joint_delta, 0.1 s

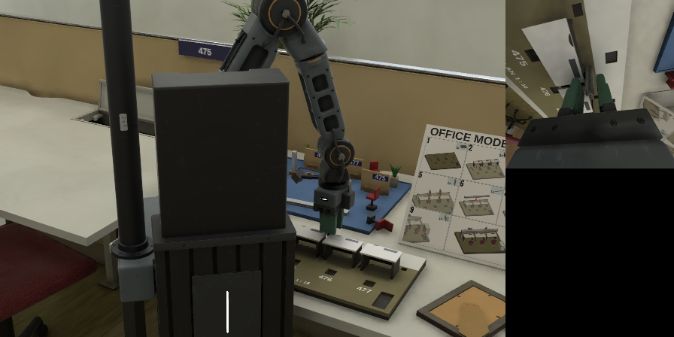R joints 87 22 141 2 17 41, 76 -284 82, 1 0 -100, 76 -65 1, 24. Torso joints 489. Base. Camera -1267 136 812, 91 -16 -39, -17 -99 0

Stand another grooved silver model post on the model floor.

R500489501499509501500 B500500500
